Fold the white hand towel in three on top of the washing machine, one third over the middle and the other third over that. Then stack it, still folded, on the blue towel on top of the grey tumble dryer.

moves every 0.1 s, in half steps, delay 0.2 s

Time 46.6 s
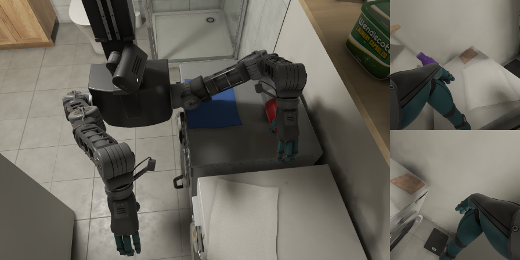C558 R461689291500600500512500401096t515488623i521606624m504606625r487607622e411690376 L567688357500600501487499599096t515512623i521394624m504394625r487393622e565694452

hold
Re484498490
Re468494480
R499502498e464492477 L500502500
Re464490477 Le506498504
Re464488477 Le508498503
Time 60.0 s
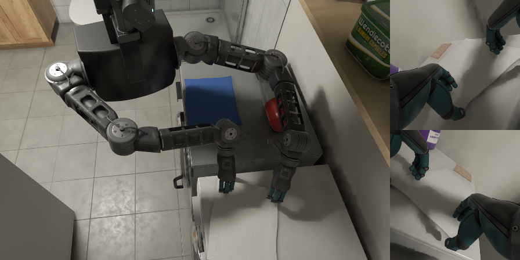C558 R533749348499600497501497400052t515513624i521580625m504580626r488581622e443690363 L577749341500600496533504594052t515486624i521420625m504420625r488419622e579697454

R500518496500498500500 L501520497500498500500
R501512497 L502514499
R500510500i500501500m500501500 L500508500
L501508502
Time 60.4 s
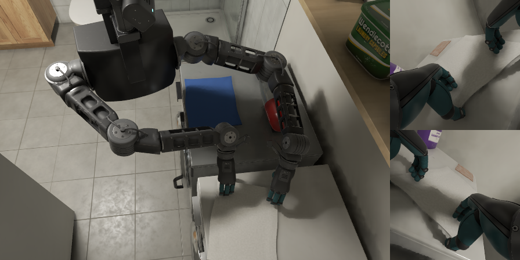C558 R534752347500600496503496400052t514512624i521579625m504579625r488581622e443692363 L577753341499600496532504595052t515486624i521420625m504420625r488419622e579698453

R498508501t501501500
R498506501 L499510503t499500500i500499500
hold
Rt502502500i500501500m500501500
hold
Ri501502500 Lt498500500
Rm500502501 Lm500500501
Rt501506500i500496500m500496500r500495500 L499508503t499495500i500505500m500505500r500505500
R498506501i500495500
Rm500495500r500495500 Li500505500m500505500r500505500
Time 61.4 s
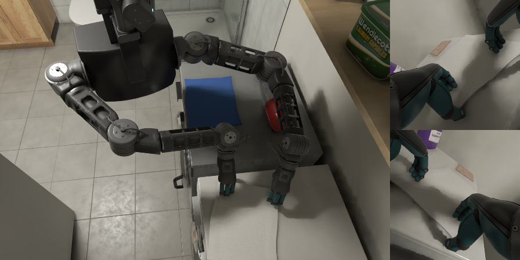C558 R534752347500600496503496400052t514513624i521580625m504580625r488581622e443692363 L577753340500600496531504595052t516487624i521420625m504420625r488419622e579698453

Rt500504500i500495500m500496500r500495500 Lt500495500i500505500m500505500r500505500
Rt500504500i500495500m500496500r500495500 Li500505500m500505500r500505500
Rt500504500i500495500m500496500r500495500 Li500505500m500505500r500505500
Rt500504500i500495500m500496500r500495500 Lt500495500i500505500m500505500r500505500
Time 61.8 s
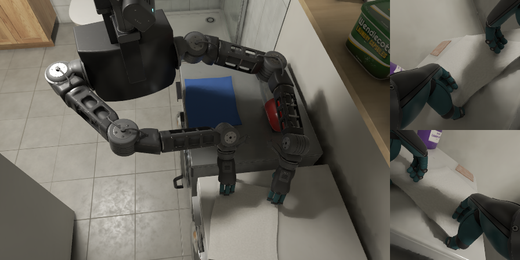C558 R534752347500600496503496400043t515517624i521575625m504575625r488574622e443692363 L577753340500600496532504595043t515483624i521426625m504426625r488426622e579698453

Rt500505500i500495500m500496500r500495500 Lt500495500i500506500m500505500r500505500
Ri500495500m500496500r500495500 Lt500495500i500506500m500505500r500505500
Rt500499500i500495500m500501500r500495500 Lt500495500i500506500m500505500r500505500
R497508504i500495500r500495500 L500510504t500494500i500506500m500505500r500505500
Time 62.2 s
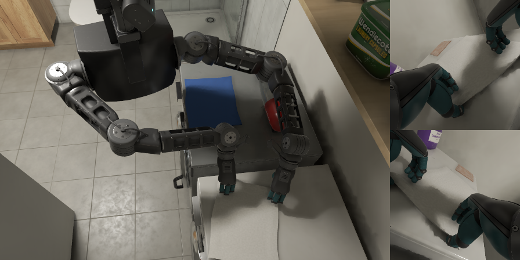C558 R534751347500600496503496400035t515520624i521571625m504571625r488567622e443692363 L577753340500600496532504595034t515480625i521431626m504431625r488432622e579698453

Rt500498500i500495500r500495500 Lt500494500i500507500m500505501r500505500
Ri500494500r500495500 Lt500494499i499507499m500505500r500505500
Ri500493500r500495500 Lt500494500i499508499m500505500r500505500
Ri500495500r500495500 Lt500495500i500507499m500505500r500505500
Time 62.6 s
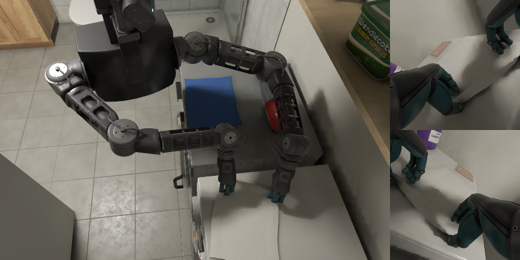C558 R534751346500600496503496400035t515519624i521567626m504572625r488561622e443692363 L577753340499600495532505595022t515473625i522437626m504437626r488439622e579698453

Rt502519496i499489496m500496499r500504500 Lt500496500i500506500m500505500r500505500
Rt503536489i498481492m500490498 Lt500495500i500506500m500505500r500505500
Rt505544480i498475488m500487496r500504500 Lt500495500i500506500m500505500r500505500
Rt504530484i499480491m500489496r500499500 Lt500494500i500508499m500505500r500506500
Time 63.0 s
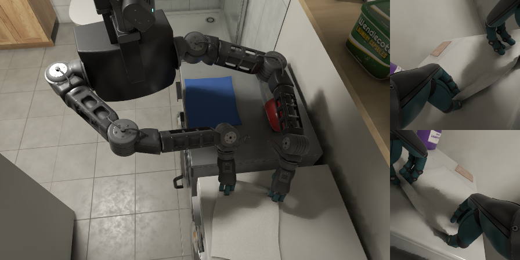C558 R534752346500600496503496400020t516529623i521560625m504569624r488559622e443692363 L577753340499600495532505595010t515468625i521443626m504443625r488445622e579698453

Rt504527485i498480491m500491497r500497500 Lt500493499i500508498m500505500r500506500
R499506503t504527486i496479491m500493499r500496500 Lt500495499i499504499m500501500
Rt504528485i497477490m500493499r500496500 Lt501478492i498513495m500506497
R496508502t505529484i497475489m501492498r500496500 Lt504462482i497522490m500511494
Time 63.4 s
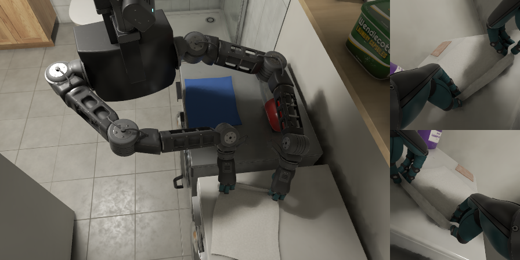C558 R534752347500600496503496400000t516542619i522556623m504559622r488559621e443692363 L577752340499600495532505595005t516467626i522448626m504446626r487452622e579698453

Rt505530483i497474488m501492497r500496500 L500510504t506452472i497529484m501515492
Rt505531482i497473488m501491497r500496500 Lm501511494
Rt505532482i497473487r500497500
Rt506533481i497472487m500491497r500497500
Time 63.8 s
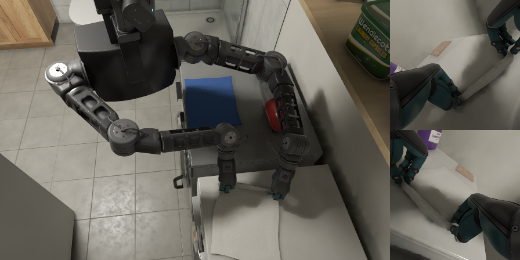C558 R534752347500600496503496400000t515542621i522555625m505557623r488554622e443692363 L577752340499600496532504595000t516464625i521449626m503452623r488453622e579698453

Rt506535480i497472486m500491496 Li496529484m501510495
Ri497471486m500490496r500498500
Rt506536479i497470485r500498500
Rt506537478m501490495r500498500
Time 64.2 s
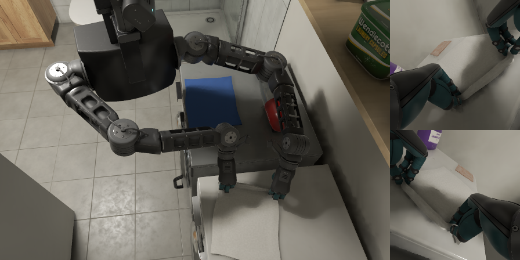C558 R534751347500600496503496400000t515541622i521554626m504555624r488551622e443692363 L577752340499600496532504595000t517463625i522449626m507451624r488453622e579698453

R498510519i497469484m501490495r500498500e500514504 L500506518
R500504540503500501500t506538477r500498500e506512508 L502502541504500500500
R504500563504500500500t506538477m500489494e512514514 L507498559
R506498562504500500500t506539477i496469483e506550522 L510494566504500500500
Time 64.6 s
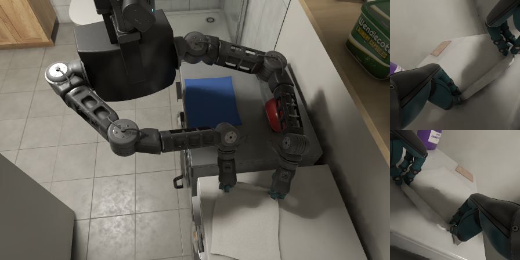C558 R534751348500600496503496400000t515541622i521554627m504554624r488548622e443693364 L577752342500600496532504595000t518463625i522449626m508451624r488453622e579697456

R501498535e501562520 L509492549
Ri496468483 L504494522502502499500
Rt506539476 L502498504
Rm502489495
